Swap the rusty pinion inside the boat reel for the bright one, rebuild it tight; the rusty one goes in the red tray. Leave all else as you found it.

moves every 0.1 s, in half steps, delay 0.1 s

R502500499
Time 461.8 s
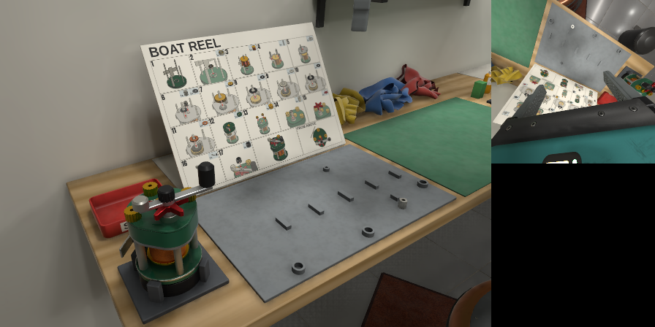C529 R543527405501600500472500404110

E490510
E466533
E432567
E399599
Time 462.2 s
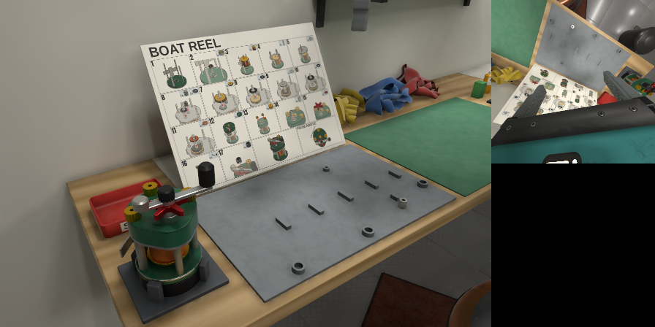C529 R543527404501600500472500404110

E377621
E370628
E380618
E405593
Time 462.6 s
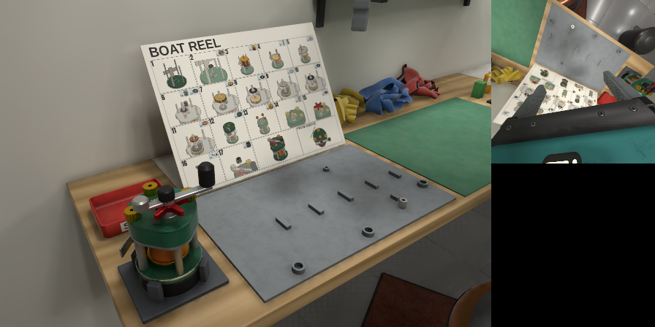C529 R543527404501600500472500404110

E441558
hold
hold
hold
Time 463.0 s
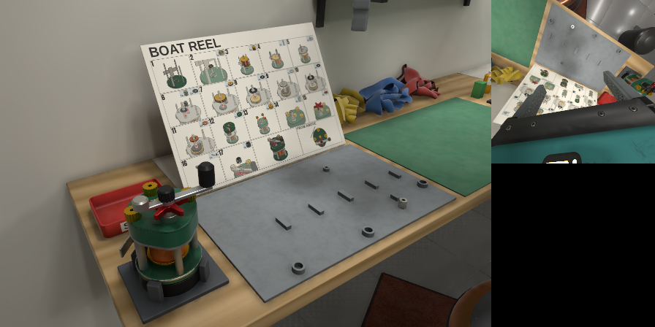C529 R543527404501600500472500404110

hold
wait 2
R493504490500512500497
R479504479500526500489
R454508460500548500500
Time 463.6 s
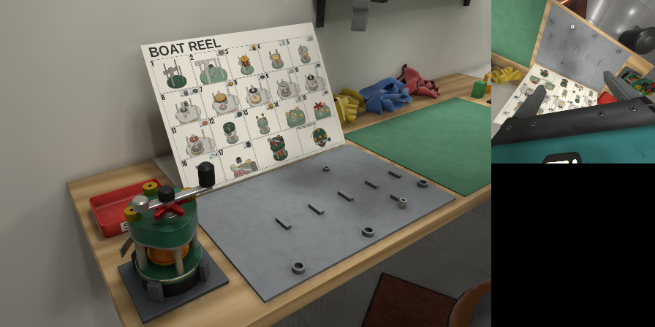C529 R543527404501600500469500405099

R433508443500568500489
R415510426500588500500
R406508415501602502490
R402510408500610503500
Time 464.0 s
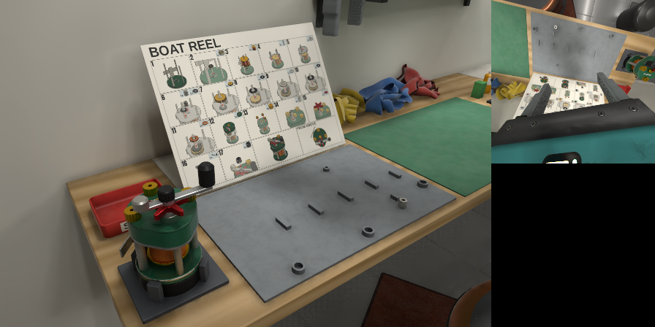C529 R531528394501600500435501424079

R399512408499612501489
R397514406499614502500
R395514405498614499490
R396512404500614500500
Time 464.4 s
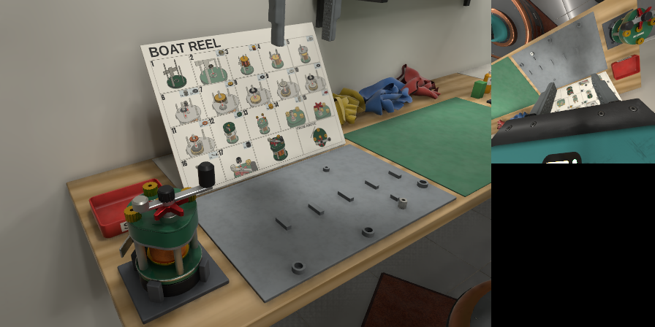C529 R516530381500600500405500470067

R399508403498614500489
R398508402498614502500
R397508403498614502491
R396512406498612501500
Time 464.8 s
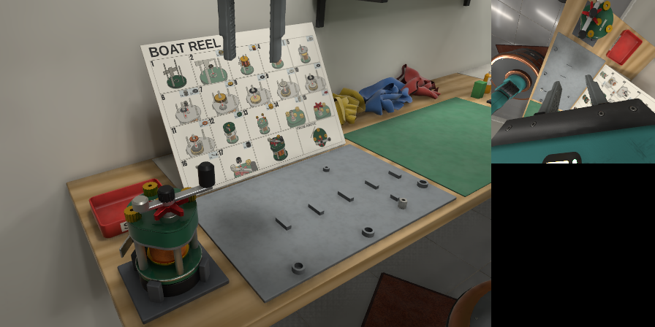C529 R499531365500600500406500534046

R400518411498606501494
R416532426498592501500
R436546443499574501500
R458560463500550500500
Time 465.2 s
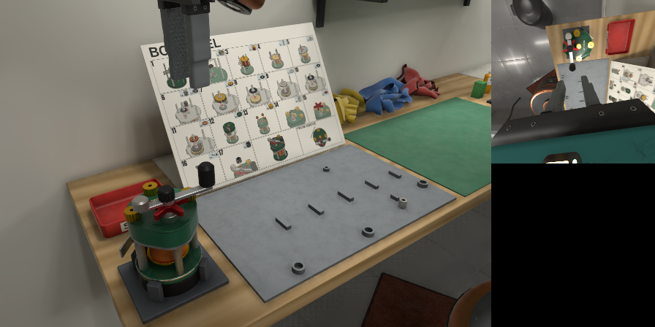C529 R480535349499600500446500584031

R473570478498532499500
R486570491
R494568498497508501503
R499558502499502502500
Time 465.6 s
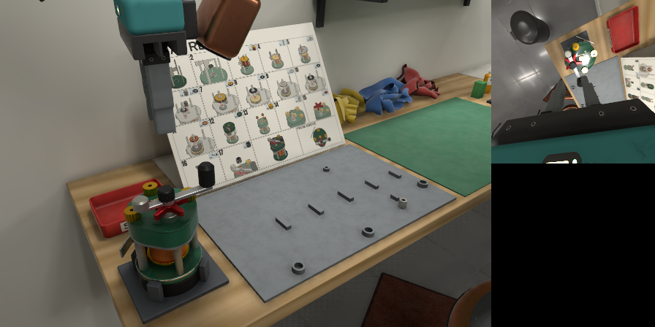C529 R475546346500600500463500593031

R501548503500500500496
R501532503500500500500
hold
hold
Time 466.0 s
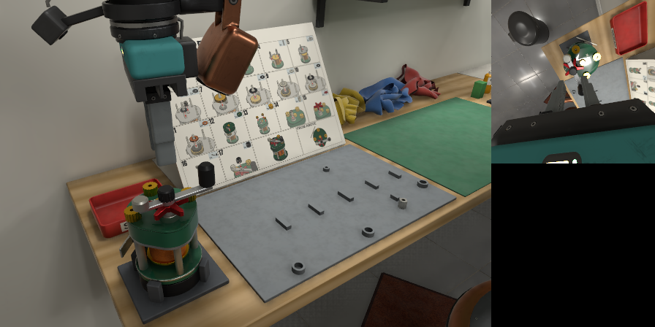C529 R475553346500600500463500593030

hold
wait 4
R506500502
hold
hold
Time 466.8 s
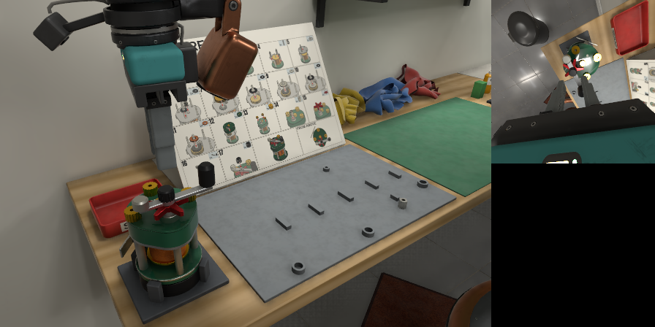C529 R475554346500600500464500593030

hold
hold
R500512500500500500503
R498526499500500500496
R498536499
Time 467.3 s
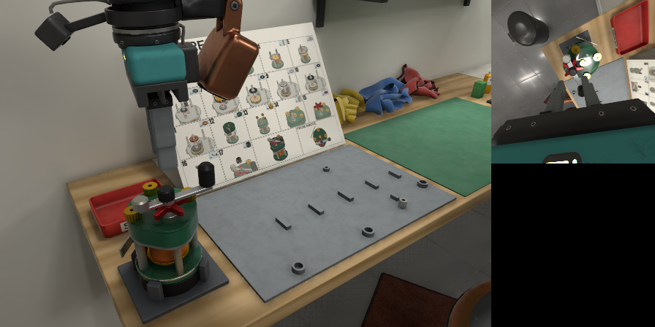C529 R475554346500600500464500593033

R499540497
R501536498
R503534499
R503530499
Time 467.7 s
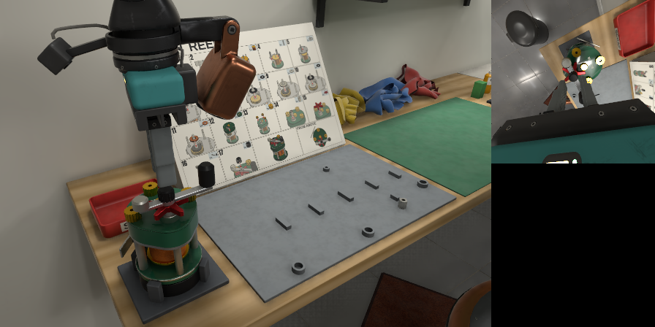C529 R474561345500600500464500593026

R502526501499498502503
R502518501
R502510501500500500496
hold
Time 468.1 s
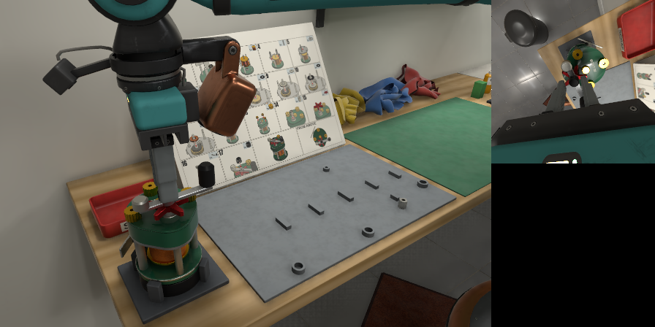C529 R474564345499600499463500593029

hold
hold
R504500501
hold
hold
R502500501500500500475
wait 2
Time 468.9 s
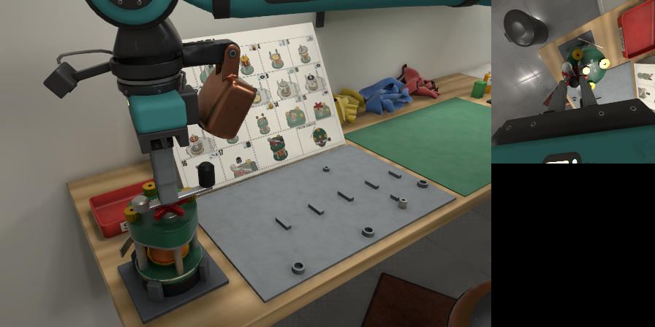C529 R474565345500600500463500593025

hold
hold
hold
R504500500
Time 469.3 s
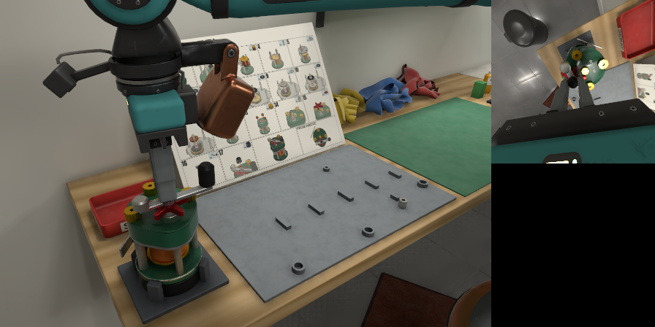C529 R474565346500600500464500593018

hold
R504500500499476502500
R504500500499434502500
R504498500500394500500
R503498499500370500500
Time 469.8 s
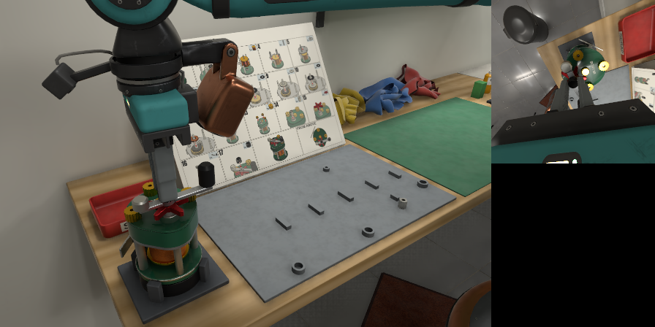C529 R474565346499600500453500588018

R503498500500360500500
R503498500500358500500
R503498501500358500500
R503498501500358500500
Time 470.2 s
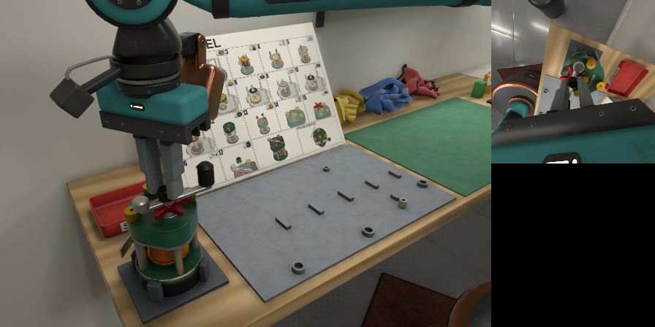C529 R474565345500600500403500523018

R502498502500358500500
R502498502500358500500
R502498501500360500500
R502498501500360500500
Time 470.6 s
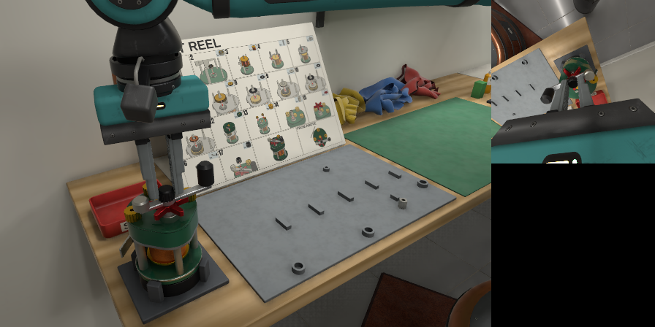C529 R475565345500600500416500446018

R502498501500360500500
R503498500500360500500
R503498501500360500500
R503498501500358500500
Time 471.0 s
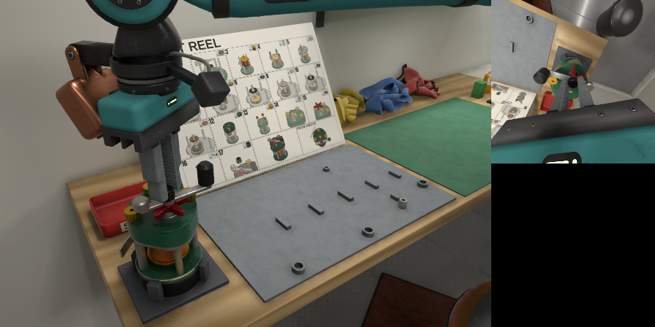C529 R475565345501600500470500405018

R502498500500358500500
R502500500500360500500
R502500501500360500500
R502500501500360500500
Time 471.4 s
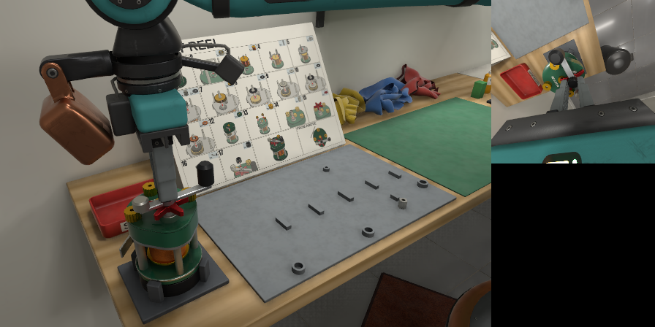C529 R475565346500600501548500412018

R502500501500360500500
R501500502500360500500
R503500501500360500500
R502498499500358500500
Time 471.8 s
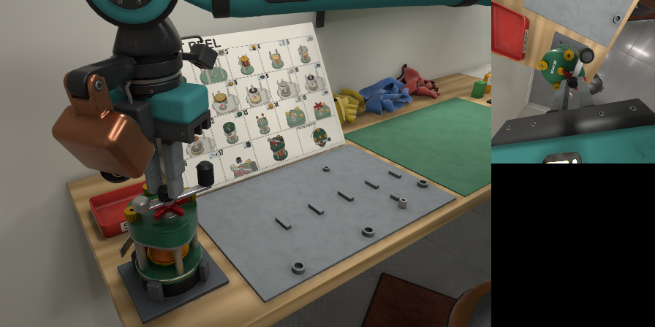C529 R475565346500600501598500482018

R502498500500358500500
R502500500500360500500
R502500501500360500500
R502500501500360500500
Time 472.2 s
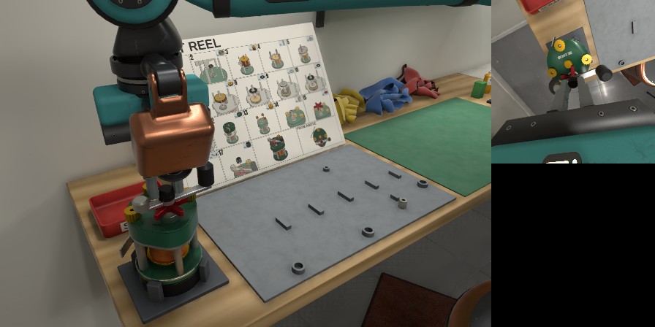C529 R474565346499600501581500558018

R502500501500382500500
R503500500500426500500
hold
hold
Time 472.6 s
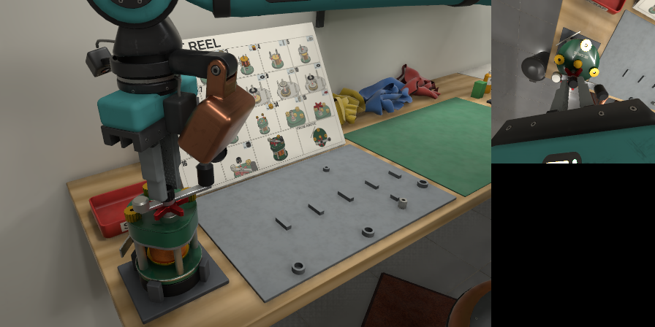C529 R474565346499600500536500593018

hold
R503500501500498500500
hold
hold
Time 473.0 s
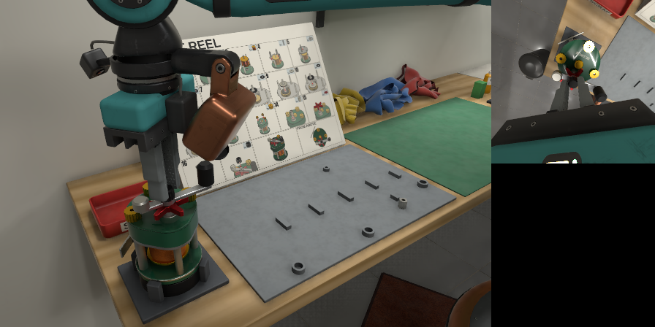C529 R474565346499600500532500595018

R503500501500500500515
R503500501500500500507
hold
hold
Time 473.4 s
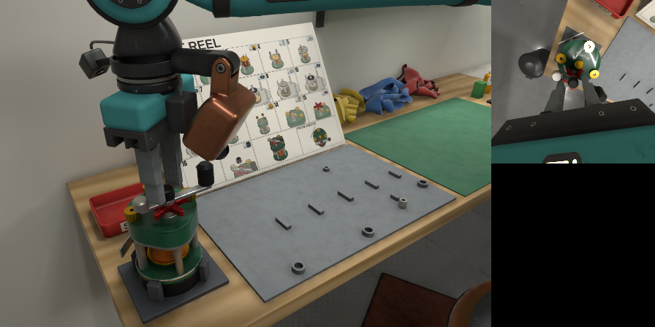C529 R474565346499600500531500595029

R503498501500504500500
R503492503500516500500
R503486503500536500500
R503486503500572500500
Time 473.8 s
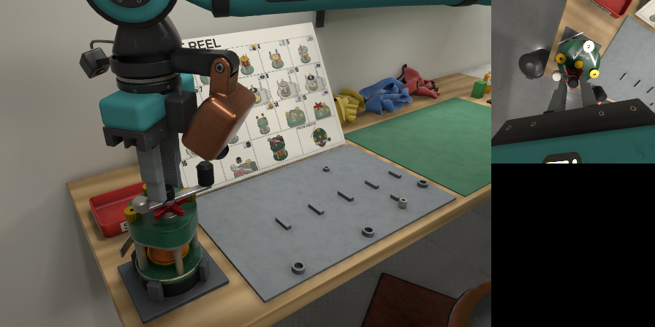C529 R474564346499600500534500594025

R505492502500606500500
R504498503500628500500
R503500500498638501500
R502500501499642502500
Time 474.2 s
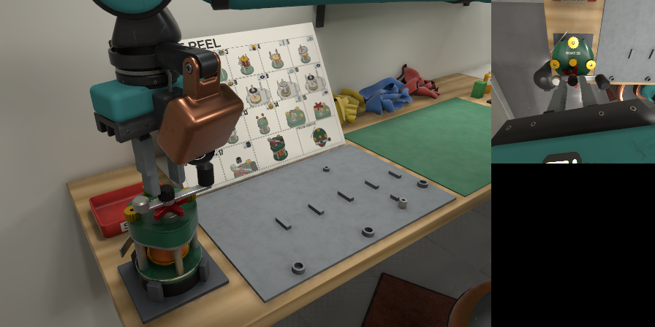C529 R475563346500600501575500566025

R503500502499644502500
R504500501500644500500
R504500500500644500500
R502500500500644500500
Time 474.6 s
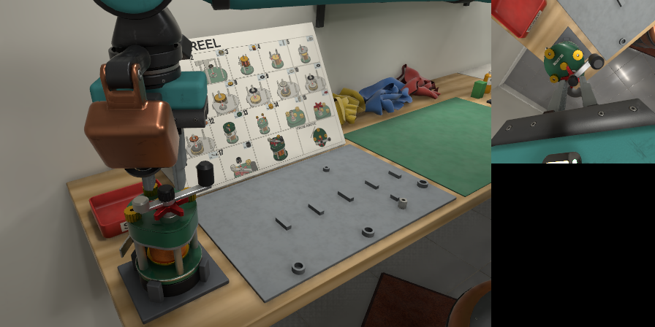C529 R475563346500600501598500481025

R502500501501644502500
R503500501499644503500
R504500502498644501500
R503500502499642502500
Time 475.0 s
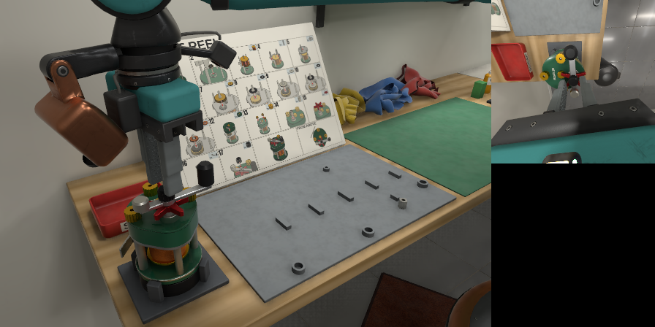C529 R475563346500600501562501421025

R501500503500642500500
R501500502500644500500
R502500500500644500500
R502500500500644500500
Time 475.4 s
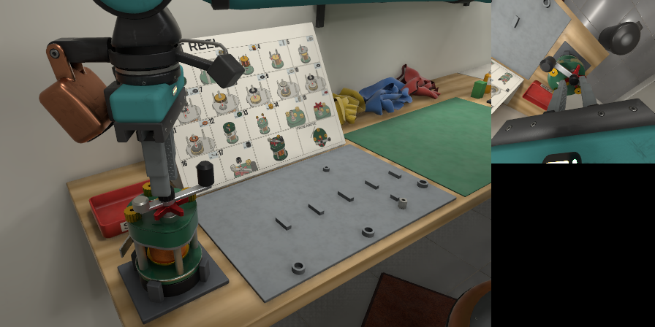C529 R475563346501600500475500403025

R503500501500644500500
R503500501500644500500
R503500500500644500500
R503498499500642500500
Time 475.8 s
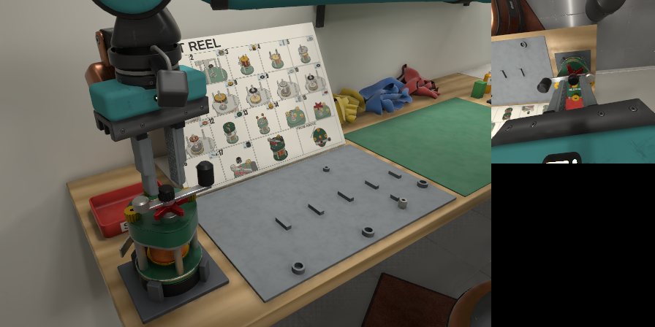C529 R475563345500600500418500443025

R502500501500642500500
R502500502500640500500
R502508502500618500500
R502512502500586500500
